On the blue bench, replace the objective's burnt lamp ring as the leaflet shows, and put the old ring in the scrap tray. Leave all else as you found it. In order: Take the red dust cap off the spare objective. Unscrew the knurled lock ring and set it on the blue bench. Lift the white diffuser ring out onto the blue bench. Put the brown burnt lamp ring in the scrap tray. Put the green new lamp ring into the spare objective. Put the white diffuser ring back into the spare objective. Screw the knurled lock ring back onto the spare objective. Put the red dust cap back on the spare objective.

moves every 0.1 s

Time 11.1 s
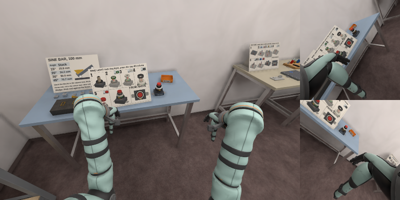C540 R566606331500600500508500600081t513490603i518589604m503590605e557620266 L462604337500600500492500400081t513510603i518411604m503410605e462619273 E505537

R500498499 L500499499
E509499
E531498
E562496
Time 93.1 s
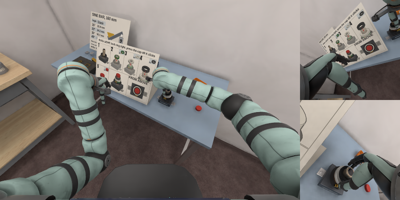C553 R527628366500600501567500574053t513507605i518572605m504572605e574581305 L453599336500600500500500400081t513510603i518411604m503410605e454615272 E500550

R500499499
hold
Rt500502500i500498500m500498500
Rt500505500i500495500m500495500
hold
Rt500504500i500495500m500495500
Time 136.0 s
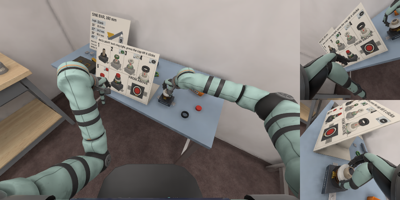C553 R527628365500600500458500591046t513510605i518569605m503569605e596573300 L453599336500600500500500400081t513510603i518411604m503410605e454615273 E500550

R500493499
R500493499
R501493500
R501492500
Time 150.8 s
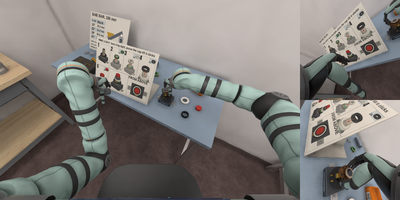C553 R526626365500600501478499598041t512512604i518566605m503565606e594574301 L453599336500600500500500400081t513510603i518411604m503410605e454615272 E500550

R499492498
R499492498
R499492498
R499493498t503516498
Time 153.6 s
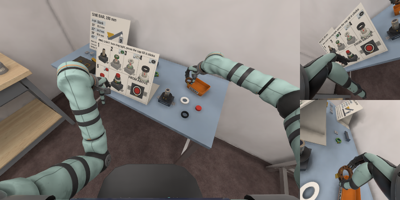C553 R559619381500600500471500596041t513511604i518565605m503564605e606566296 L453599336500600500500500400081t513510603i518411604m503410605e454615273 E500550

R535502515
R534504515500498499500
R532510514500498499500
R528517512501498500500
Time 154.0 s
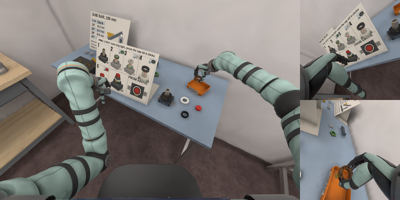C553 R577622389500600500468500595041t513511604i518564605m503564605e604568297 L453599336500600500500500400081t513510603i518411604m503410605e454615273 E500550

R517526507501498500500
R507533502500498499500
R501533500
R498529500501499499500
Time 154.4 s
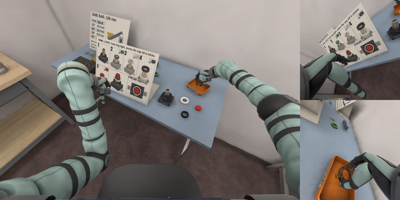C553 R582636392499600500465500594041t513511604i518564605m503564605e596575299 L453599336500600500500500400081t513510603i518411604m503410605e454615272 E500550

R497520499
R498511498500499499500
R499504498t501515498i500491499m501495499
Rt501512499i500493499
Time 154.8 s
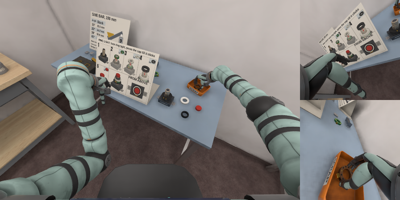C553 R582643392500600500464500593041t513511604i518564605m503564605e591578301 L453599336500600500500500400081t513510603i518411604m503410605e454615272 E500550

Rt501513499
Rm500495499
hold
hold
hold
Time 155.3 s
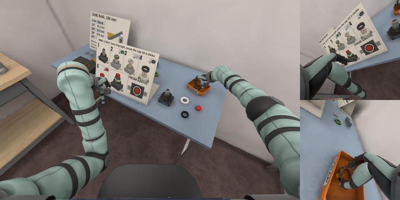C553 R582643392500600500464500593041t513511605i518565605m503564605e591578301 L453599336500600500500500400081t513510603i518411604m503410605e454615273 E500550

R498497498
hold
hold
hold
R500499498
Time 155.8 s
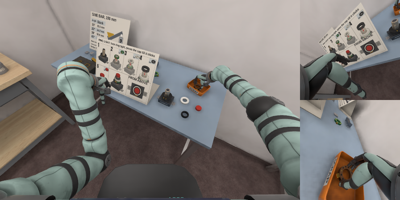C553 R582643392500600500464500593041t513511605i518565605m503564605e591578301 L453599336500600500500500400081t513510603i518411604m503410605e454615273 E500550

R500500498
R500500498
R499500498
R498500498
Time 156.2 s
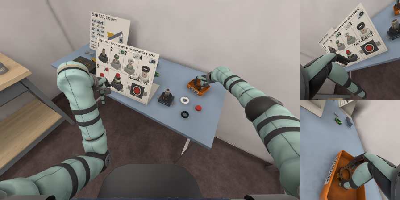C553 R582644392500600500464500593041t513511605i518565605m503564605e591578301 L453599336500600500500500400081t513510603i518411604m503410605e454615273 E500550

R499500498
R499500498
R499500498
hold
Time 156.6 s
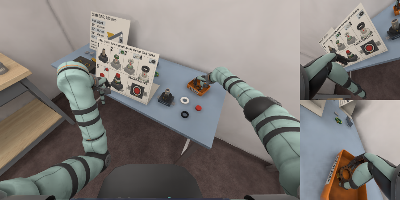C553 R582645391500600500464500593041t513511605i518565605m503564605e590579301 L453599336500600500500500400081t513510603i518411604m503410605e454615273 E500550

R499499498
R499500498
hold
R499500498t501514498i499492499
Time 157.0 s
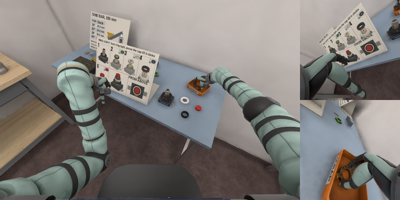C553 R582646392500600500464500593041t513511605i518565605m503564605e590579301 L453599336500600500500500400081t513510603i518411604m503410605e454615273 E500550

R499498498t501513498i499493499
hold
hold
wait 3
Rt500506500i500496500m500498500
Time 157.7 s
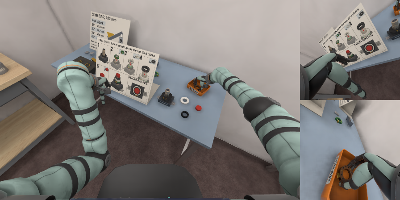C553 R582645391500600500464500593041t513511604i517565605m503564605e590579301 L453599336500600500500500400081t513510603i518411604m503410605e454615273 E500550

Rt500499500i500499500m500499500
Ri500501500m500501500
Rt500499500i500502500m500502500
Rt500499500i500503500m500503500
Rt500498500i500503500m500503500
Rt500495500i500506500m500507500
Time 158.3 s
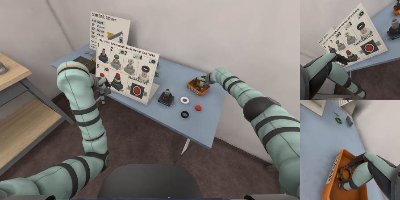C553 R582646391500600500464500593047t513508605i518568606m503567605e590579301 L453599336500600500500500400081t513510603i518411604m503410605e454615273 E500550

Rt500497500
hold
hold
hold
hold
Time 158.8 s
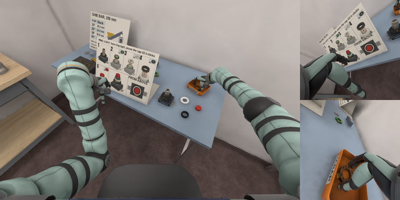C553 R582646391500600500464500593055t513505605i518573606m503573605e590579301 L453599336500600500500500400081t513510603i518411604m503410605e454615273 E500550

R499494498
R499489498
R500483498
R500478499
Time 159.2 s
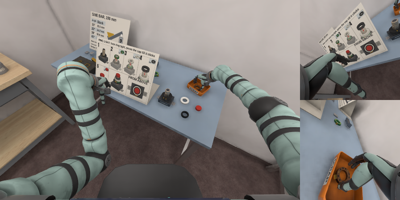C553 R582641391500600500464500593055t513505605i518573606m503573605e593578300 L453599336500600500500500400081t513510603i518411604m503410605e454615272 E500550

R499472499500498500500
R495469498500496500500
R485475497500494501500
R475483497500492501500
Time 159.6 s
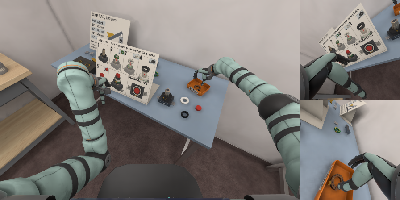C553 R577630391500600501457499590055t513505605i518573606m503573605e598573299 L453599336500600500500500400081t513510603i518411604m503410605e454615273 E500550

R470488498500491500500
R468491498500491500500
R470494497500492500500
R476496497500493500500
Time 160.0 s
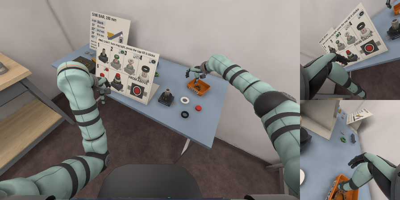C553 R565627391500600501446499584055t513505605i518573606m503573605e595573301 L453599336500600500500500400081t513510603i518411604m503410605e454615272 E500550

R483497498500495500500
R489497498500497500500
hold
hold
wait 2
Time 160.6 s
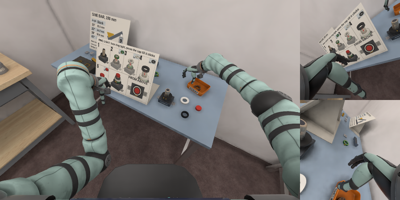C553 R561627390500600500443500582055t513505605i518573606m503573605e593573302 L453599336500600500500500400081t513510603i518411604m503410605e454615273 E500550

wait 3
R500499498
R502499496 B501500502
R504498494500501500500 B503500504
R507498492500502500500 B504500506
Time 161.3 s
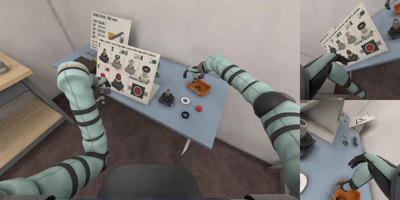C553 R563627389500600501444499583055t513505605i518573606m503573605e595573301 L453599336500600500500500400081t513510603i518411604m503410605e454615273 E500550

R509499490500502500500 B505499509
R510499487500502500500 B507499511
R513499485500502500500e519497489 B508499512
R514498484500503500500 B509499514
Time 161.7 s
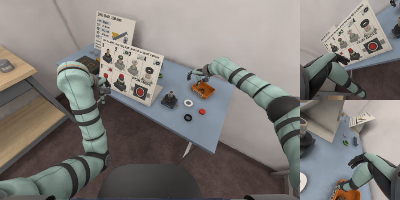C553 R568627384500600501447499585055t513505605i518573606m503573605e603573295 L453599336500600500500500400081t513510603i518411604m503410605e454615273 E500550

R515498481500503500500 B511499516
R517499479499503500500 B511499517
R518499478499504500500 B512499518
R518498475500504500500 B513499520
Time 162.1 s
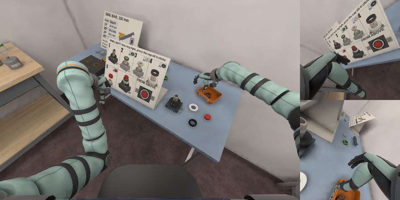C553 R576627374501600501452499588055t513505605i518573606m503573605e613571286 L453599336500600500500500400081t513510603i518411604m503410605e454615273 E500550

R519498474500504501500 B514499521
R520498473499504501500 B514499522
R520498472499504500500 B515499523
R519498471500505500500 B515499523
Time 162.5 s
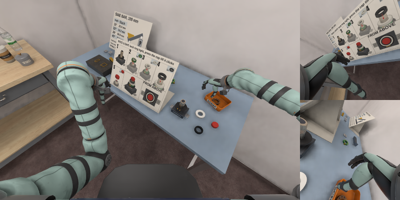C553 R585627362500600501458499591055t513505605i518573606m503573605e623568275 L453599336500600500500500400081t513510603i518411604m503410605e454615273 E500550

R519499470500505500500 B515499523
R519498470499504500500 B515499523
R518498470499504500500 B515499523
R517499470500505500500 B515499523
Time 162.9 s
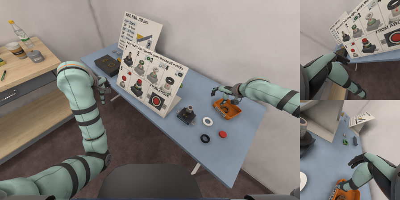C553 R594627349500600501465499594055t513505605i518573606m503573605e630562263 L453599336500600500500500400081t513510603i518411604m503410605e454615273 E500550

R516499470500505500500 B514499522
R515498471499504500500 B514499521
R514498471499504500500 B514499521
R512498473500504500500 B513499520
